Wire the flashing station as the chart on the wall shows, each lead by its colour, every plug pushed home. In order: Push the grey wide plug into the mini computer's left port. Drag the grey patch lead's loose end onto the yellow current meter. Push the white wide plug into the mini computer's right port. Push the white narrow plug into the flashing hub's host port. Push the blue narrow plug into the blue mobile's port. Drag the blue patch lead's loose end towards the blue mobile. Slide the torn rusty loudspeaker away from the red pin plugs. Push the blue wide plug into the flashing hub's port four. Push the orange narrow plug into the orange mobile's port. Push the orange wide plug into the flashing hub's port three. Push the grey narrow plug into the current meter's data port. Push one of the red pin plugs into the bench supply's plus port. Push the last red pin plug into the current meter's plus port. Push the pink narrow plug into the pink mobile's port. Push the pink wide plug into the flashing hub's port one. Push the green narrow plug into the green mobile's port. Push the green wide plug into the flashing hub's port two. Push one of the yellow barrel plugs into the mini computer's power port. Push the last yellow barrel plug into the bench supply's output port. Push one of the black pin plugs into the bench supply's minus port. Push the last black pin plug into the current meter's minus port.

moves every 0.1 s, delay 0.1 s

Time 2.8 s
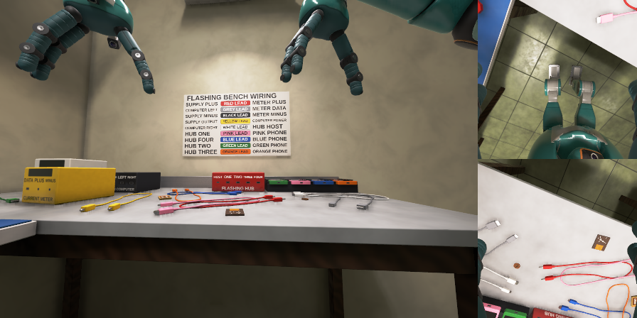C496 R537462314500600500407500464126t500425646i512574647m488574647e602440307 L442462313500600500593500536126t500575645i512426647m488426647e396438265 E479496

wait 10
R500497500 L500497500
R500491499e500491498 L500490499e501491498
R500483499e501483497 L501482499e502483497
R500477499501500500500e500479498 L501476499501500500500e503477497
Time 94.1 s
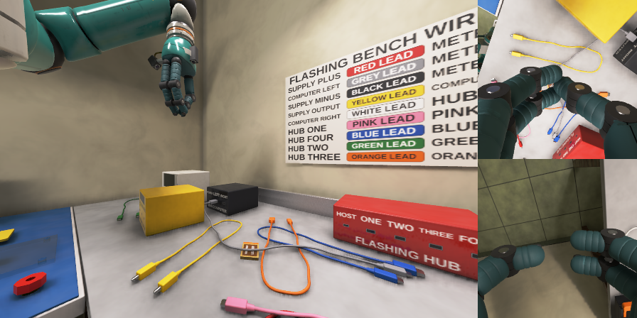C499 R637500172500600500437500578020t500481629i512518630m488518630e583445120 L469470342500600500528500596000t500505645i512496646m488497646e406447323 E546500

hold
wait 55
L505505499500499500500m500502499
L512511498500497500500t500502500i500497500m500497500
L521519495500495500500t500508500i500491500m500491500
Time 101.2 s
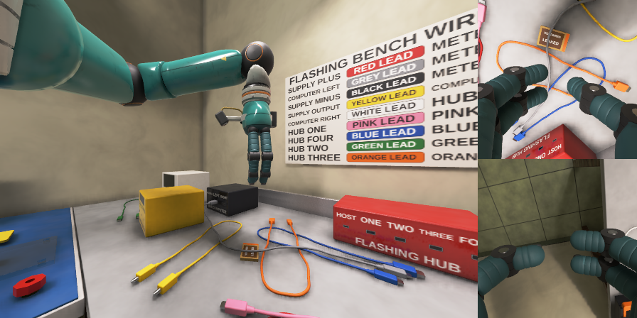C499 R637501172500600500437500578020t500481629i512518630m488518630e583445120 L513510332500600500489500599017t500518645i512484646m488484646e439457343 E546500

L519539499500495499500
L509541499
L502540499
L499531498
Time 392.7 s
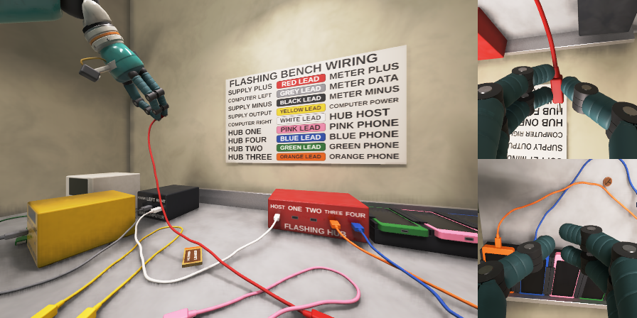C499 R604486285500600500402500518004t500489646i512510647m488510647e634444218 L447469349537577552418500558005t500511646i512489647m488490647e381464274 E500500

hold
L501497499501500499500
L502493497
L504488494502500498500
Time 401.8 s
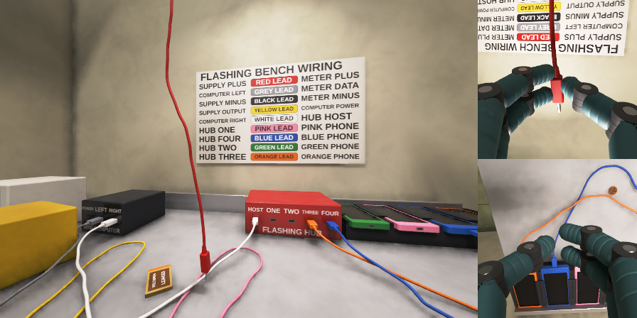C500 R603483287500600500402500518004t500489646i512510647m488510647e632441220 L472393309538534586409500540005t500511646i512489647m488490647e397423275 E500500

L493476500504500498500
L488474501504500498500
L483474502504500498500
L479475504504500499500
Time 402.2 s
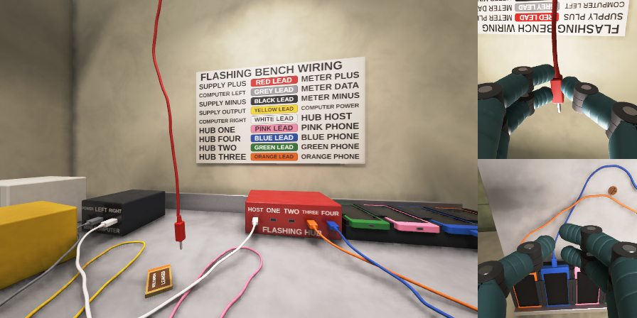C500 R603483287500600500402500518004t500489646i512510647m488510647e632441220 L469383309539528588409500541005t500511646i512489647m488490647e398421274 E500500

L475478506503500499500
L472482507503500499500
L469486507502500499500
L468489507502500499500
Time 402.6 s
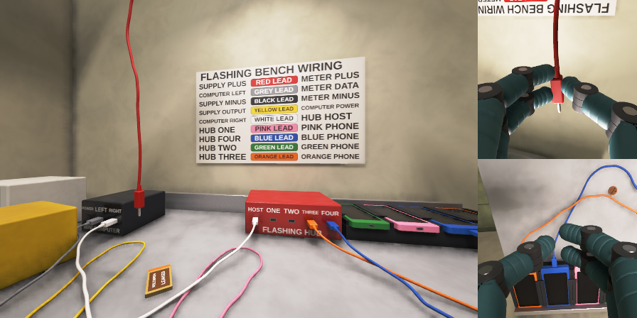C500 R603483287500600500402500518004t500489646i512510647m488510647e632441220 L459373312540524589409500541005t500511646i512489647m488490647e394421271 E500500

L468490506
L466492507501499499500
L465495507
L465498507
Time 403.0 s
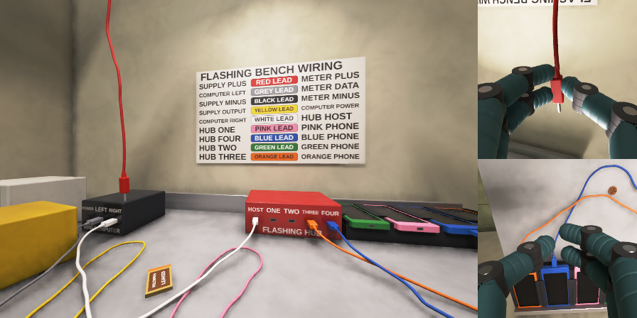C500 R603483287500600500402500518004t500489646i512510647m488510647e632441219 L442368315540521589409500541005t500511646i512489647m488490647e387425267 E500500

L465500507
L466501508
L470501508
L474501507
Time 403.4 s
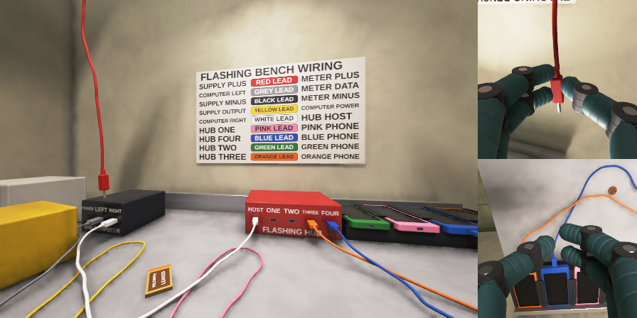C500 R603483287500600500402500518004t500489646i512510647m488510647e632441219 L429368318540521589409500541005t500511646i512489647m488490647e383428264 E500500

L479501505
L482501504
L485500503
L488500502
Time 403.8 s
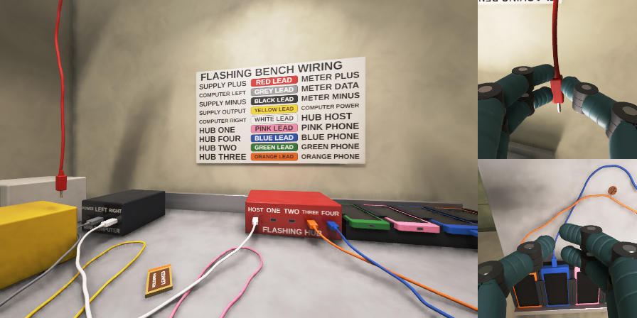C500 R603483287500600500402500518004t500489646i512510647m488510647e632441219 L419369321540521589409500541005t500511646i512490647m488490647e380430262 E500500

L492500501
L496500501
L499500501
hold
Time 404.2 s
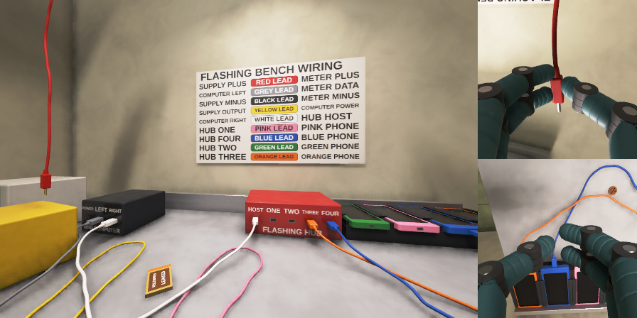C500 R603483287500600500402500518004t500489646i512510647m488510647e632441219 L415369321540521589409500541005t500511646i512490647m488490647e380430262 E500500

hold
L500500500
hold
E514500
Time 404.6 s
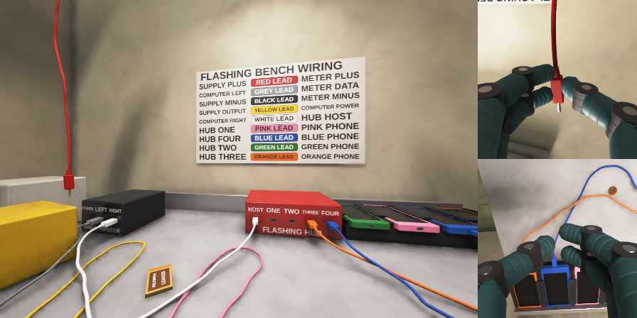C500 R603483287500600500402500518004t500489646i512510647m488510647e632441219 L415369321540521589409500540005t500511646i512490647m488490647e380430262 E500500

E541500
E575500
E600500
E609500
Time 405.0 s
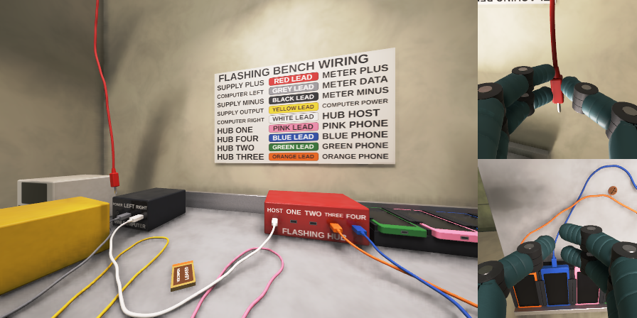C500 R605490275500600500404500527004t500489646i512510647m488510647e628448206 L421376328548521585413500549005t500511646i512490647m488490647e381438272 E511500

E599500
E570500
hold
hold
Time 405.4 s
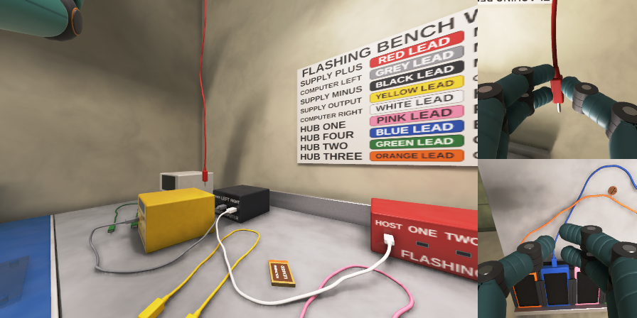C500 R624489225500600500425500566004t500489646i512510647m488510647e614447152 L481375352580521556443500582005t500511646i512490647m488490647e420436319 E534500

hold
hold
hold
hold
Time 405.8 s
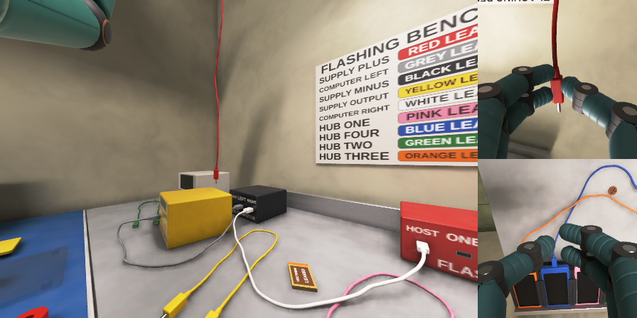C500 R619490215500600500431500572004t500489646i512510647m488510647e603448143 L488376354585521549450500586005t500511646i512490647m488490647e424437326 E536500

hold
hold
hold
hold
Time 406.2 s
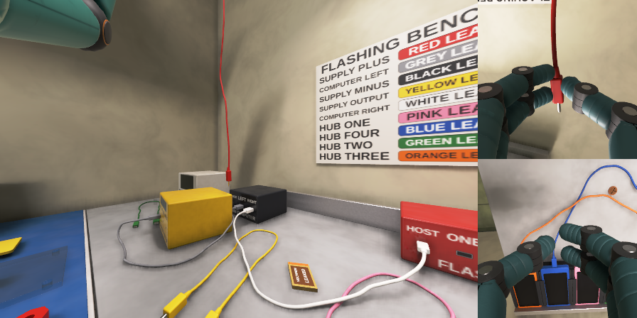C500 R619490215500600500431500572004t500489646i512510647m488510647e603447143 L488376354585521549450500587005t500511646i512490647m488490647e424437326 E536500

hold
hold
hold
hold
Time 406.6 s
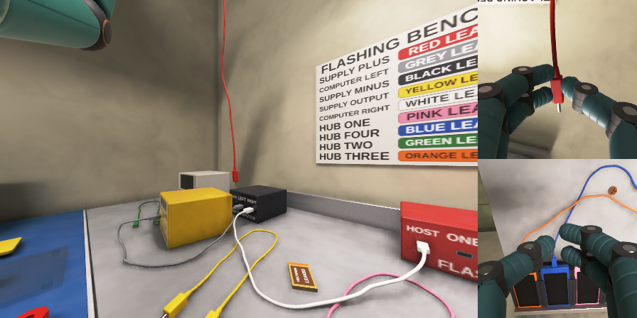C500 R619490215500600500431500572004t500489646i512510647m488510647e603447143 L488376354585521549450500587005t500511646i512490647m488490647e424437326 E536500

hold
hold
hold
hold
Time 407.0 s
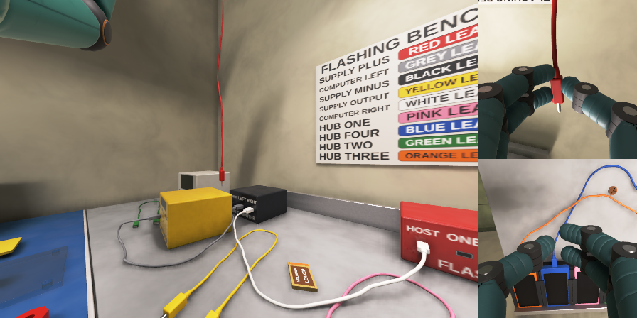C500 R619490215500600500431500572004t500489646i512510647m488510647e603447143 L488376354585521549450500587005t500511646i512490647m488490647e424437326 E536500

hold
hold
hold
hold
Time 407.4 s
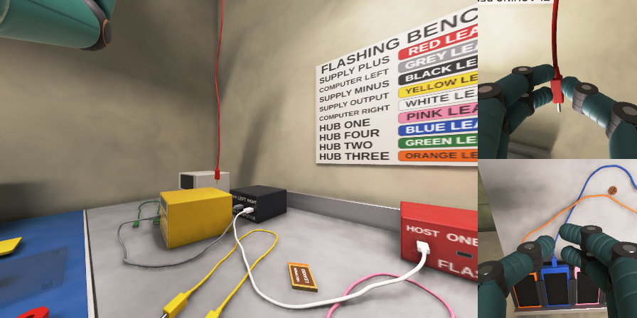C500 R619490215500600500431500572004t500489646i512510647m488510647e603447143 L488376354585521549450500587005t500511646i512490647m488490647e424437326 E536500

hold
hold
hold
hold
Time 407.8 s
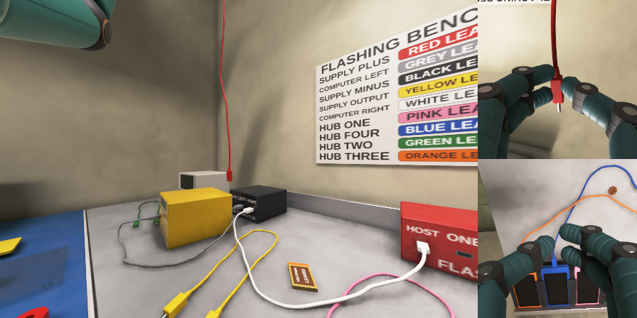C500 R619490215500600500431500572004t500489646i512510647m488510647e603447143 L488376354585521549450500587005t500511646i512490647m488490647e424437326 E536500

hold
hold
hold
hold
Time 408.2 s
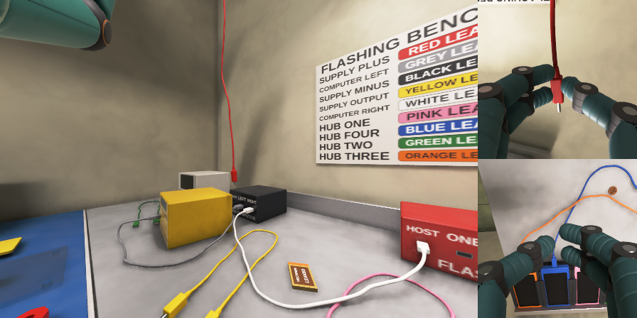C500 R619490215500600500431500572004t500489646i512510647m488510647e603447143 L488376354585521549450500587005t500511646i512490647m488490647e424437326 E536500

hold
hold
hold
hold
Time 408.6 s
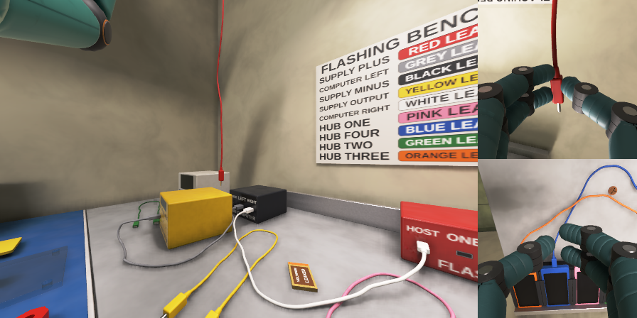C500 R619490215500600500431500572004t500489646i512510647m488510647e603447143 L488376354585521549450500587005t500511646i512490647m488490647e424437326 E536500

hold
hold
hold
hold
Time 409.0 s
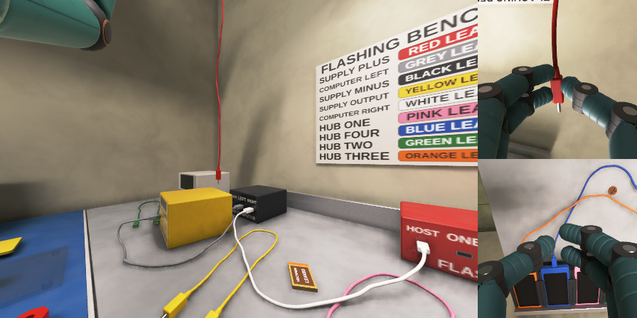C500 R619490215500600500431500572004t500489646i512510647m488510647e603447143 L488376354585521549450500587005t500511646i512490647m488490647e424437326 E536500

hold
hold
hold
hold
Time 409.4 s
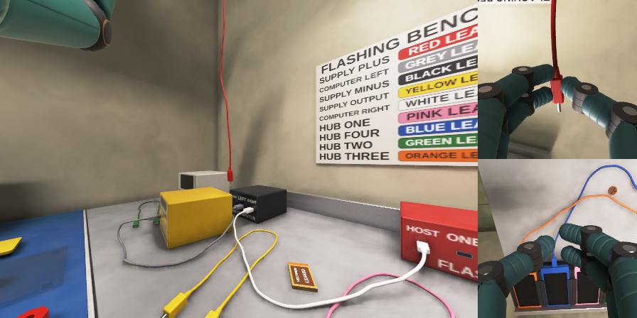C500 R619490215500600500431500572004t500489646i512510647m488510647e603447143 L488376354585521549450500587005t500511646i512490647m488490647e424437326 E536500

hold
hold
hold
hold
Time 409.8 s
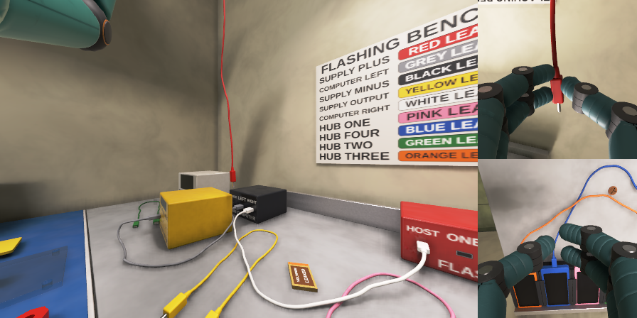C500 R619490215500600500431500572004t500489646i512510647m488510647e603447143 L488376354585521549450500587005t500511646i512490647m488490647e424437326 E536500

hold
hold
hold
hold
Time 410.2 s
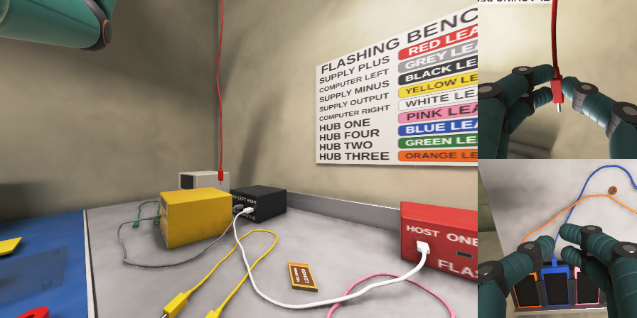C500 R619490215500600500431500572004t500489646i512510647m488510647e603447143 L488376354585521549450500587005t500511646i512490647m488490647e424437326 E536500

hold
hold
hold
hold
